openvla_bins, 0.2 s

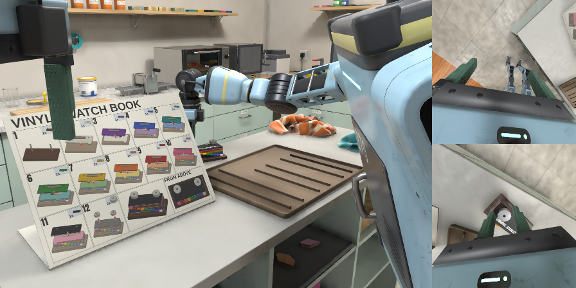R -84 -3 1246, 0 95 30, 10 -30 95, 38. L -166 1 323, 0 95 30, 19 -30 94, 110. Base. Camera 434, 0 -95 -30

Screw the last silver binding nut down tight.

128 128 128 128 128 128 88 128 128 128 128 128 128 255 128 128 128
